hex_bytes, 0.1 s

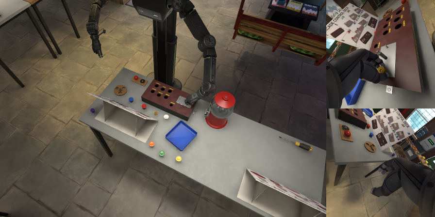R -489 1137 1237, 0 100 0, 21 0 -98, 50, tips 13 8 104, 20 71 106, 5 71 105, -8 34 56, -18 33 50. L 198 1216 821, -1 100 0, 99 1 14, 18, tips 17 -24 104, 20 -54 105, 5 -56 105, -9 -35 47, -18 -35 43. Base. Camera 2090, 0 84 54, 100 0 0

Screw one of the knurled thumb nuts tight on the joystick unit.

8008008008008008006028008008008008008008008008008008008008008008007FC8037FE7FA7EA5DBBDE7FD8107FC8017EF8018007F2801800800800800800800800800800
